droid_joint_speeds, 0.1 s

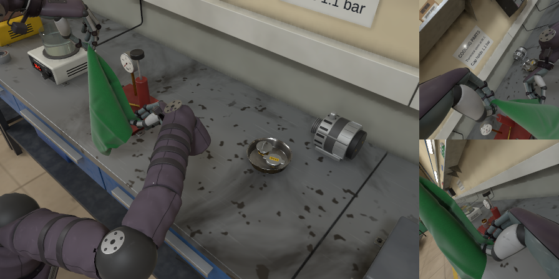R joints -47 -56 -66 117 -5 45 -2, 398 -429 197, 26 86 -44, 96 -25 8, 0, tips 15 35 140, 21 47 142, 4 42 141, -13 43 136, -28 45 121. L joints -68 32 -1 73 -17 39 -2, 428 -343 425, 29 -19 -94, -31 91 -28, 0, tips 14 -34 140, 21 -45 142, 4 -45 141, -13 -43 136, -27 -44 121. Torso joints 531. Camera -406 -609 856, 73 -4 -68, -5 -100 0

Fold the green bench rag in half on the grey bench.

[0.51, 0.00, 0.45, 0.00, -0.29, 0.13, -0.04, 1.00, 0.000, 0.000, 0.000, 0.000, 0.000, 0.000, 0.000, 0.000, 0.000, 0.000, 0.000, 0.000, 0.000, 0.000, 0.000, -0.06, 0.02, -0.11, 0.10, 0.01, -0.21, 0.24, 1.00, 0.000, 0.000, 0.000, 0.000, 0.000, 0.000, 0.000, 0.000, 0.000, 0.000, 0.000, 0.000, 0.000, 0.000, 0.000, 0.005]
